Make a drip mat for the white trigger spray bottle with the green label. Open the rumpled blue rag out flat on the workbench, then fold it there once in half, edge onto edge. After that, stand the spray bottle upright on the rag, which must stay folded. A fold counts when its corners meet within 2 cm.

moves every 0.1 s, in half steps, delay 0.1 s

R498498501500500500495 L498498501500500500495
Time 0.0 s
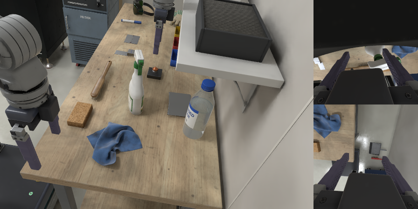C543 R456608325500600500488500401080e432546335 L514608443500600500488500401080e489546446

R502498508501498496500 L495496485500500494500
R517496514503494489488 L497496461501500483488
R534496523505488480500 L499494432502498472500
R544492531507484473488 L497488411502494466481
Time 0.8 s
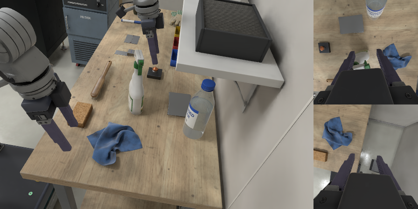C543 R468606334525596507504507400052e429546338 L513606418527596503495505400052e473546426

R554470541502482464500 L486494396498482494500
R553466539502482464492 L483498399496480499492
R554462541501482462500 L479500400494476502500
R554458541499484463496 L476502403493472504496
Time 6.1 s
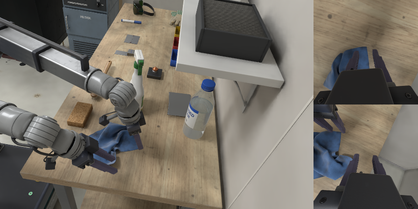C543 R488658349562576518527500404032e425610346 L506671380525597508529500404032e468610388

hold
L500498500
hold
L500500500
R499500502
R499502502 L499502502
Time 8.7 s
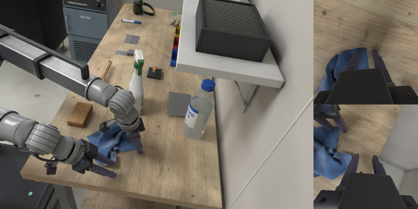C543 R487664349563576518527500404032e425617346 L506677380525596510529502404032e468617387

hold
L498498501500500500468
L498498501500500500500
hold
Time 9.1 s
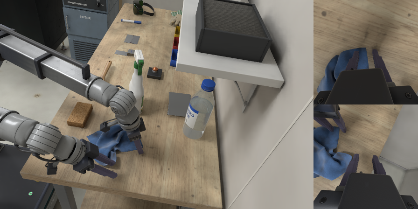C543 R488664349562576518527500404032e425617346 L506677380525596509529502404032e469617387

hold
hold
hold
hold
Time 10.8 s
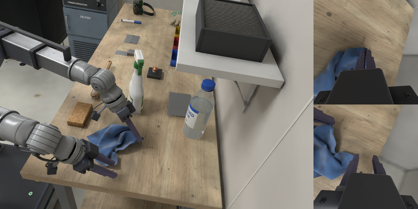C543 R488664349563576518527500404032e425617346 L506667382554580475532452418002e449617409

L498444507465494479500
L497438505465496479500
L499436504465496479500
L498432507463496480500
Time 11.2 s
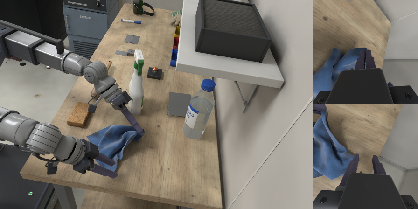C543 R488664349563576518527500404032e425617346 L506656383566563460526430433002e441617418

L498432507465496481500
L498442507470498484500
L499456502478500488500
L501474502
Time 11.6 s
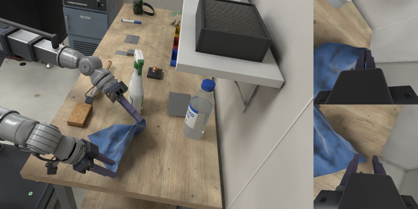C543 R488664349563576518527500404032e425617346 L505645384574545449518414451002e435617425

hold
hold
hold
hold
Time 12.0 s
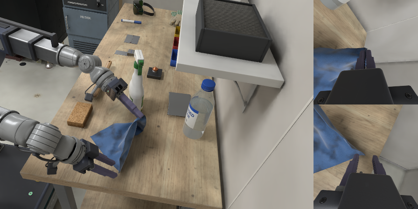C543 R488664349562576518527500404032e425617346 L505642384575540447516412456002e435617426

hold
hold
hold
R500498500500498500500
R505502503499490502500 L502508501503496503500
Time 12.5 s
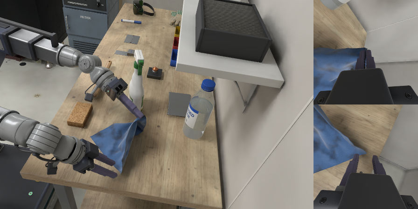C543 R488664349562576518527500404032e425617346 L505642384575540447516412456002e435617426

R511506503495482504500 L509518502508492506500
R518508505493472506500 L513526500513488509500
R522510504492468507500 L515530502515486510500
R523508506493464506500 L515530502517484509500
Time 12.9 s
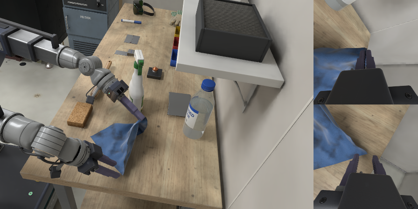C543 R490666349559578522538498407032e429617344 L507645385576545452521414453002e436617424

R521508506493464504500 L516528504517484509500
R516504506495470504500 L513522502515486508500
R514502504497478503500 L509516503510490505500
hold
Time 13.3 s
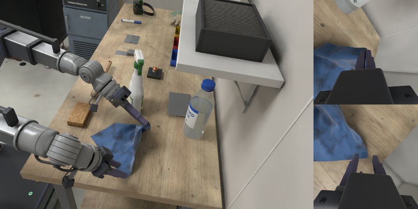C543 R494667350550581531558496419032e439617339 L510650385577554465531422446002e439617417

R502498501500496500500 L501502502502498501500
hold
L498498501
R498498501500500500500
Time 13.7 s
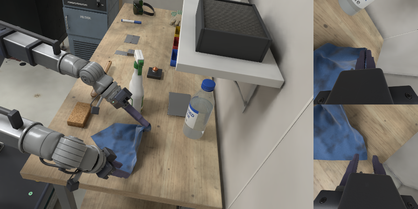C543 R495668351548581533562496422032e441617338 L511652385577556469533423445002e440617415

hold
R500498500
R505504503497494505500
R512512505497490511500
R515518508495486518500
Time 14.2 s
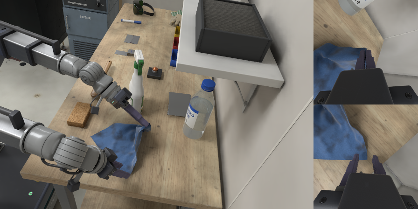C543 R495668351545583534564496423032e442617338 L511652385577556469533423445002e439617415

R515522508492488521500
R510524505485492521500
R506524505481496520500
R501522502481498520500
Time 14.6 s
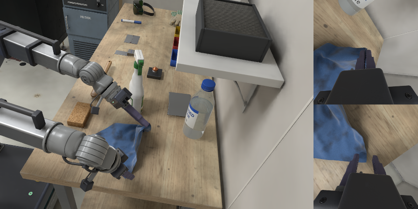C543 R498673352531590530569500428032e454617340 L511652385577556469533423445002e439617415

R501518502480498518500
R500514500484500515500
R498508501487500512500
R498504501
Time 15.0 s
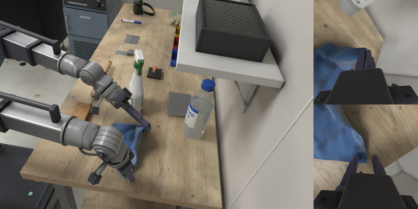C543 R498677352520596519570500428032e461617346 L511652385577556469533423445002e439617415

R498500501497500503500
hold
hold
hold
R498500501500500500468
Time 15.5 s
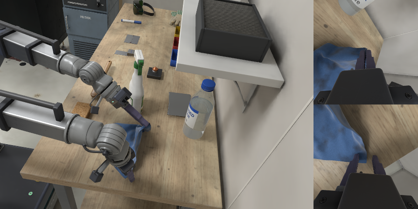C543 R498677352517597518570500428031e463616347 L510651385577556469533423445002e439616415

hold
hold
hold
hold
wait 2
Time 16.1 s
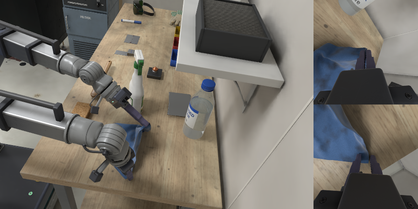C543 R498677353517597518570501428017e463617347 L510651385577556469533423445002e439617415

hold
R503500497498500499500
hold
hold
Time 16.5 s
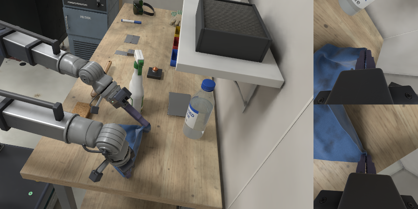C543 R498677353517597518570501428002e463617347 L510651385577556469533423445002e439617415

hold
R503494497501498489500 L502496499501496498500
R505488496505496480500 L502492499503492495500
R503480497508494471500 L502488499502488493500
R504470499509492466500 L502482501502486491500
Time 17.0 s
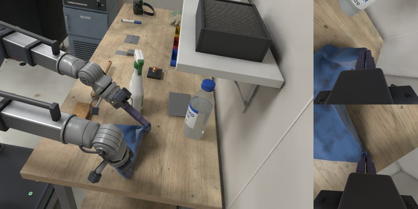C543 R498677352523596519571497429002e460617346 L511651385579555471533423445002e439617414

R504464501508490462500 L504478505501486489500
R506460500505492461500 L506476505503486489500
R506458500503492462500 L507476504502486487500
R508456500501494462500 L507474504500486487500
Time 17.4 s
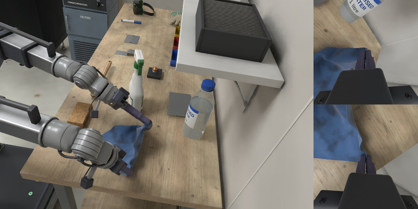C543 R499671352543587526572484433002e448617343 L512648386584550479533422447002e436617410

R510454499497494461500 L508474506500486487500
R510450499495494462500 L510472505500486487500
R511448501493494462500 L512472505500484485500
R515446500493496460500 L514470506502484485500
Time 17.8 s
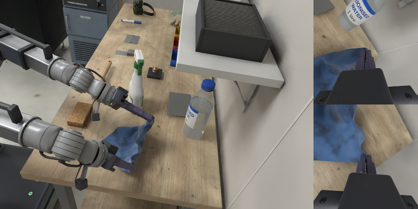C543 R501663352562573527569465436002e438617342 L513643386590542488531419450002e435617406

R516444499491498463500 L515468508502486485500
R518440499489498464500 L517468508502486485500
R521438500489498462500 L519466509502486485500
R523436500487498462500 L522466510499486484500
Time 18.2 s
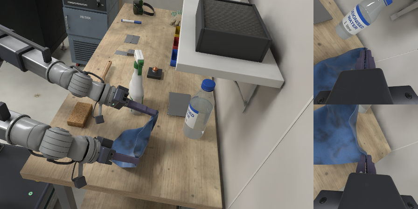C543 R505652351578557525559445441002e432616344 L517638388594533497528417452002e436616402

R525436499487500464500 L524464512497488482500
R527432498487500464500 L524462512493492483500
R529430498489498462500 L529460512491494482500
R530426497489496462500 L529460514486496481500
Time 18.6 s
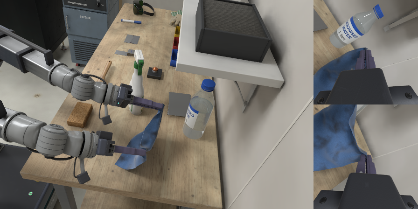C543 R509641351590538521543427447002e429617345 L521631389597523505523414455002e439617400

R534424496489496462500 L534458515484496480500
R536424496491496463500 L534458515484498480500
R532436497493496469500 L531464512487498483500
R524450497495498476500 L524472510488500487500
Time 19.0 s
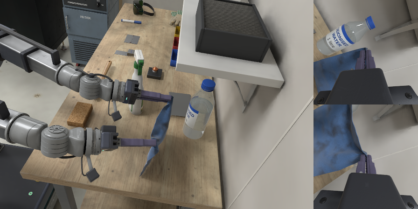C543 R516627350596517522525415453002e432617344 L528624392599511505513407465002e444617401

R513470500498498486500 L512482507
hold
R501494502499500498500
hold
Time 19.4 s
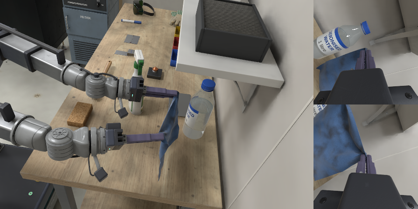C543 R520621350597507523516412455002e435617343 L531620393600506505507405470002e446617402

hold
hold
hold
hold
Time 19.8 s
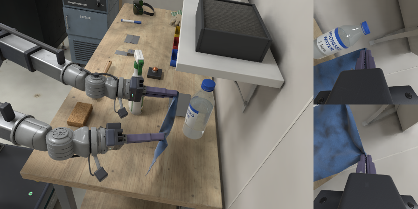C543 R520621350597506523516412456002e435617343 L531620393600506505507405470002e446617402

hold
hold
hold
R477514507498500507500 L479514506500500506500
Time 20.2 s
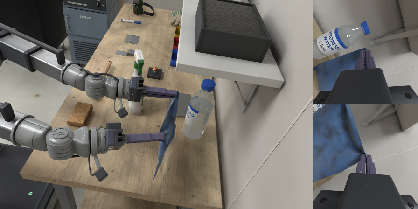C543 R520621350597506523516412455002e435617343 L531620393600506505507405469002e446617402

R455532511496500516500 L456532513498500515500
R436548517494500523500 L437550519499500523500
R428560519494500529500 L430562523498500530500
R428572519491500534500 L431572522498500534500
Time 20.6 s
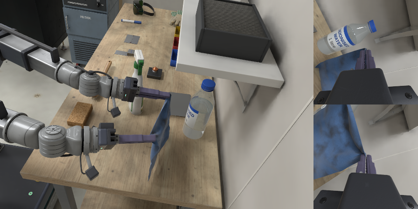C543 R513626351596515522524413457002e429617345 L524626395599514505515406470002e440617404

R432578518490500538500 L433578520497500538500
R436580517490500538500 L436580517497500540500
R440580516491500540500 L440580516499500540500
R446578514491500540500 L446578516499500540500
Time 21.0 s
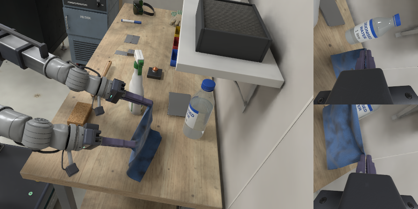C543 R499640355590538521543418462002e419617349 L511640399593538504537412472002e431617409

R451576512491500540500 L452576514497500540500
R458572512489500541500 L458572512495500541500
R462568511488502539500 L462568511497500540500
R464564511488502539500 L464564511497500540500
